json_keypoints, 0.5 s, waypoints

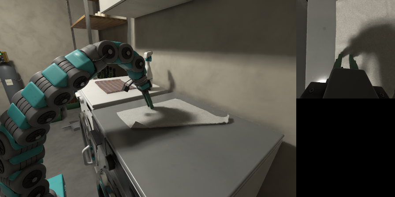R 605 -16 866, 37 -5 -93, -12 -99 0, 22. Camera 233 -537 1155, 53 77 -37, 83 -56 2
{"arm": {"points": [559.8, -10.5, 976.7, 607.2, 4.8, 865.5, 602.2, -36.6, 865.5]}}

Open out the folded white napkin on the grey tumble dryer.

{"arm": {"points": [561.0, -10.7, 976.9, 608.1, 4.8, 865.6, 603.0, -36.7, 865.6]}}
